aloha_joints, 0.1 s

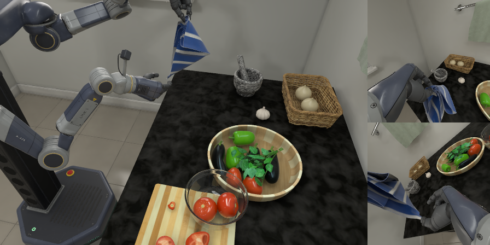R joints -18 43 -15 92 17 -68 92, 562 152 195, 15 94 -29, 92 -24 -31, 24, tips 15 20 124, 15 74 126, 6 43 74, -10 40 66, -22 39 60. L joints 31 107 -54 70 44 -106 85, 629 253 389, 42 -12 -90, -53 -84 -14, 0, tips 10 -39 123, 17 -53 125, 7 -45 63, -10 -43 56, -22 -41 51. Torso joints 521. Camera 806 -631 734, -15 72 -68, 98 21 1
[0.546, 1.869, -0.946, 1.224, 0.773, -1.852, 1.491, 0.00, 0.010, -0.039, 0.123, 0.017, -0.053, 0.125, 0.007, -0.045, 0.063, -0.010, -0.043, 0.056, -0.022, -0.041, 0.051, -0.321, 0.751, -0.267, 1.607, 0.295, -1.187, 1.614, 0.25, 0.015, 0.020, 0.124, 0.015, 0.074, 0.126, 0.006, 0.043, 0.074, -0.010, 0.040, 0.066, -0.022, 0.039, 0.060, 0.521]

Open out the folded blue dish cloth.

[0.546, 1.869, -0.946, 1.224, 0.772, -1.852, 1.491, 0.00, 0.017, -0.054, 0.118, 0.020, -0.039, 0.118, 0.007, -0.045, 0.063, -0.010, -0.042, 0.056, -0.021, -0.041, 0.051, -0.321, 0.751, -0.267, 1.607, 0.295, -1.187, 1.614, 0.25, 0.015, 0.020, 0.124, 0.015, 0.073, 0.126, 0.006, 0.044, 0.074, -0.010, 0.040, 0.066, -0.022, 0.039, 0.060, 0.521]
